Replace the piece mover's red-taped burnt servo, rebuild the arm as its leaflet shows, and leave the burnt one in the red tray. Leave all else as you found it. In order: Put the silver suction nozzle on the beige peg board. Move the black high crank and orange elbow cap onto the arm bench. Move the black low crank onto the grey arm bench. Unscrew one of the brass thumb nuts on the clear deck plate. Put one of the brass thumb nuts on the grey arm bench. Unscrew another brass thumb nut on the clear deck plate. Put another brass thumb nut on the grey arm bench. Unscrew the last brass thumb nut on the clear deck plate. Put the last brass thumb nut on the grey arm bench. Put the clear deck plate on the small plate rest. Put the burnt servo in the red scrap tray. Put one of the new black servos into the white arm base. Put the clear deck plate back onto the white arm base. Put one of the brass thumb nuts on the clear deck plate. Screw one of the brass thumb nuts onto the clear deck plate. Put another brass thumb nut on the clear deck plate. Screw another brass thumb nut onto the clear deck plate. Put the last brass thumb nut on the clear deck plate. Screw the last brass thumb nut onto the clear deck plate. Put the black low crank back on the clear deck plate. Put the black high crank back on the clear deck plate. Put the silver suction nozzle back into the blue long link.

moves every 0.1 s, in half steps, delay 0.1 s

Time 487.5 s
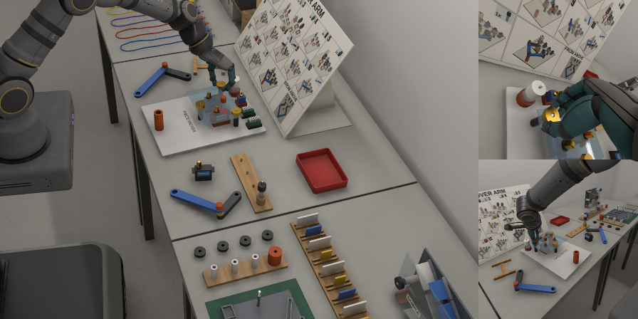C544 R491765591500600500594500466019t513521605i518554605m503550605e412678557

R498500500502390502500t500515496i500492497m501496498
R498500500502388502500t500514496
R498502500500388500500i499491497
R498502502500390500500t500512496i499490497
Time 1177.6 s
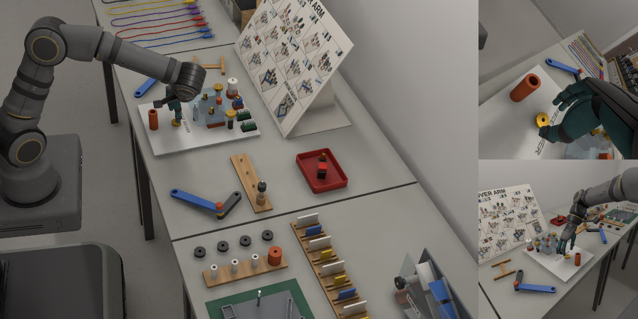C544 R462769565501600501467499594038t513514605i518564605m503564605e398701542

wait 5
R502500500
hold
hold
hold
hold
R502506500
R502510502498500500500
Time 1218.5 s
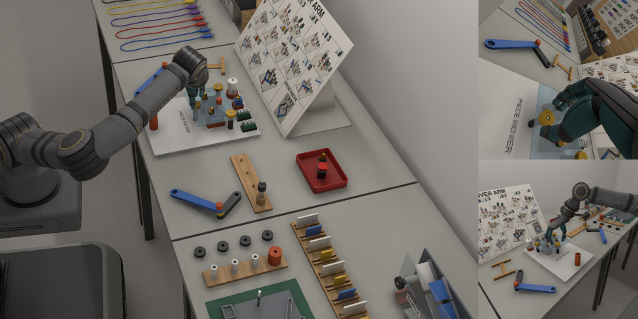C544 R475762571500600499511501599037t512515605i518564606m503564605e422734491

R500502500502430500500
R500508500500454500500e518496534
R498514500
R500518498
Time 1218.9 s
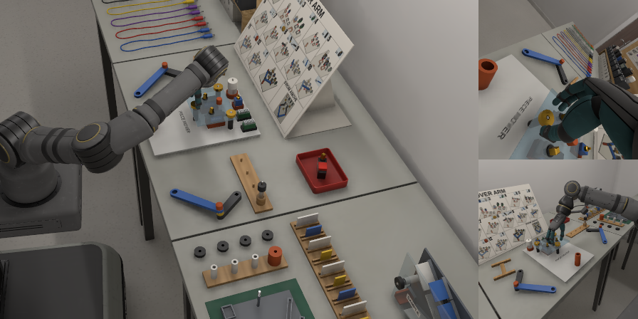C544 R475762571500600500470500595037t512515605i518564606m503564605e428736499

R500518498
R500514498
hold
hold
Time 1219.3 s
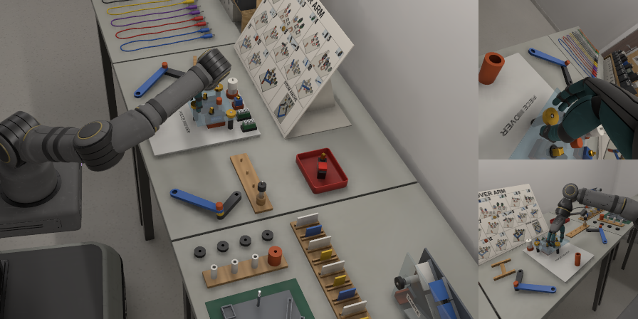C544 R475765571500600500466500594037t512515605i518564606m503564605e428736499

hold
hold
Rt500504500i500496500m501497500
Rt500506500i500494500m501495500
Ri500494500
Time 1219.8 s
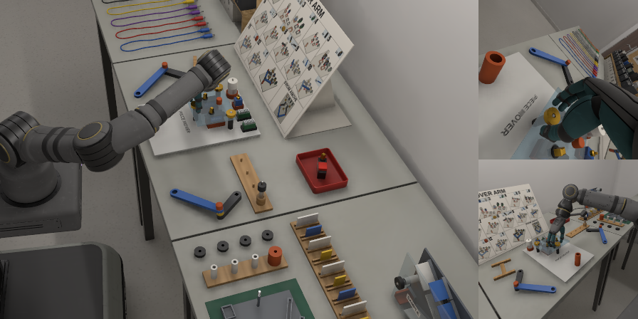C544 R474765571500600500467500594034t512516605i518562606m503563605e428736499

Rt500505500i500494500m500495500
Rt500505500i500494500m500496500
Rt500505500i500494500m500496500
Rt500499500m500495501
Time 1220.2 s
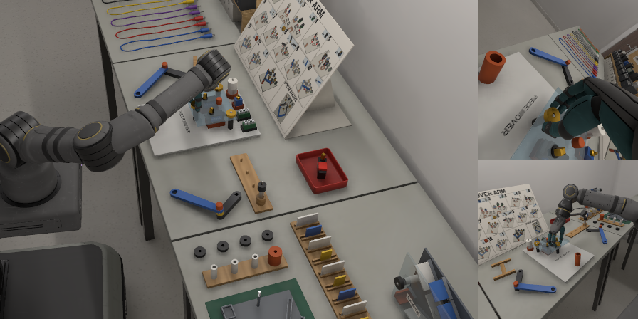C544 R475765571500600500467500594023t512521605i518556606m504557605e428736499

Ri500499499m500496500
Rm500495500
Rt500503499i500497499m500499499
Rt501509498i499492499m500498499
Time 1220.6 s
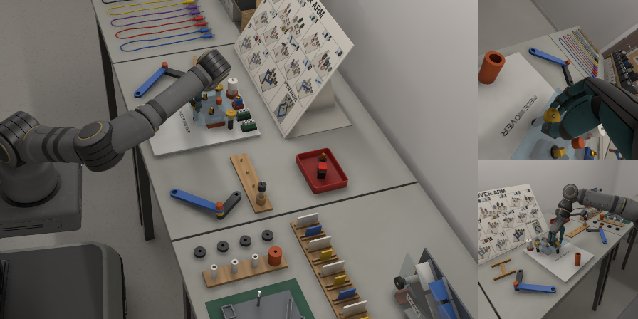C544 R474765571500600500466500594022t512520605i518555605m504553606e428736499

Rt501514497i499490498m500496498
Ri499490497
hold
Ri500490497
R500500500500504500500
R502500500500518500500
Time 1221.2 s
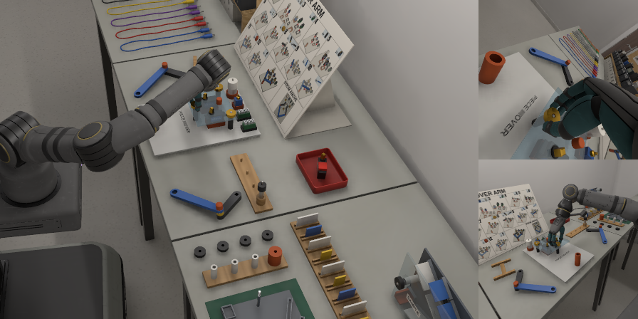C544 R474765571500600500467500594019t512522605i518554606m504553605e428736499

R502500500500534500500
R502498500500552500500
R502498500500562500500
R502500500500570500500t502513497
